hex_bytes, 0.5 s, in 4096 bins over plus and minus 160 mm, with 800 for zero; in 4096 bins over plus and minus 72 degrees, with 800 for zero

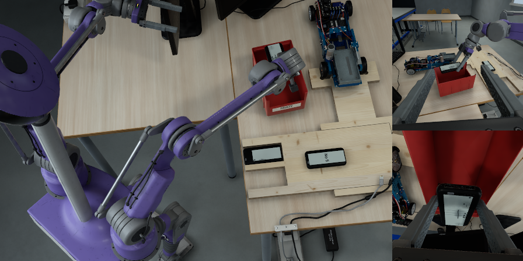R 99 1552 999, -9 86 51, -98 1 -18, 66. L -233 1311 1050, 95 27 -17, -14 -11 -98, 80. Camera 1719, -11 89 44, 99 13 0

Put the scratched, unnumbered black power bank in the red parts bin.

8C280094B800800800510800800800800800800000
